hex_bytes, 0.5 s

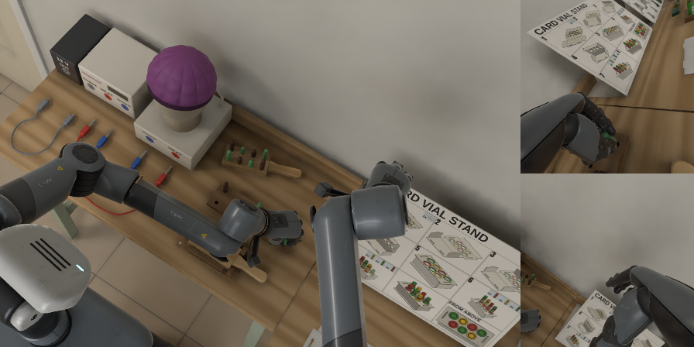R 284 972 396, 0 100 0, 53 0 85, 96, tips 17 -13 122, 29 106 123, 6 107 125, -18 107 121. L 190 1391 451, 8 100 0, -96 7 -28, 3, tips 17 -36 123, 24 -56 125, 6 -54 124, -13 -40 60. Camera 1439, 8 91 41, 100 -9 0

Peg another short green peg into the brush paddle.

8008008008008008000008008008008008008008008008008008008007AEAD5665800800800FFF8047BD7E880082A7EA8008217EA7FD7E67DF
